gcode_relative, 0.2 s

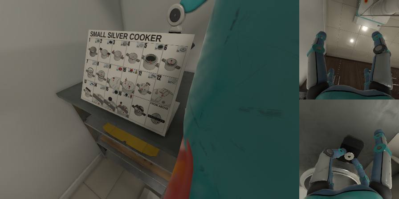R 288 -584 96, 0 0 -100, 31 95 0, 25, tips 0 -19 122, 78 0 121, 0 19 122, -78 0 121. L 299 297 166, 0 0 -100, -50 -87 0, 126, tips 0 73 123, 73 0 123, 0 -73 123, -73 0 123. Base. Head -60 38. Camera 119 -75 291, 39 -68 -62, -87 -50 0

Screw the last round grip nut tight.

T1 G91 G1 X-0.9 Y-1.0 Z-0.5 A0.0 B0.0 C5.5 S25.0
